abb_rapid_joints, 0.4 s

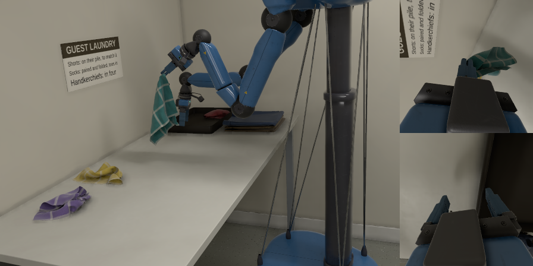R joints -10 38 57 1 -86 -6, 678 -109 79, 15 3 -99, 27 -96 1, 88. L joints -1 18 138 -4 -103 -79, 570 224 383, 80 5 -59, -57 -20 -80, 2. Torso joints 728. Base. Camera -331 1796 601, 42 -87 -27, -91 -41 -8
T_ROB_R: MoveAbsJ [-9.7,38.2,56.8,0.7,-86.3,-6.3], vmax, fine, tool0;
T_ROB_R: g_MoveTo 87.9;
T_ROB_L: MoveAbsJ [-1.3,18.4,138.2,-4.3,-102.9,-78.6], vmax, fine, tool0;
T_ROB_L: g_MoveTo 2.5;
Set_torso [728.0];
Set_base [0.0,0.0,0.0];

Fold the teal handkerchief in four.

T_ROB_R: MoveAbsJ [-9.3,38.2,56.6,0.9,-86.1,-6.6], vmax, fine, tool0;
T_ROB_L: MoveAbsJ [-2.0,18.6,138.0,-5.1,-102.9,-78.5], vmax, fine, tool0;
T_ROB_L: g_MoveTo 0.2;
Set_base [-3.4,38.7,2.2];
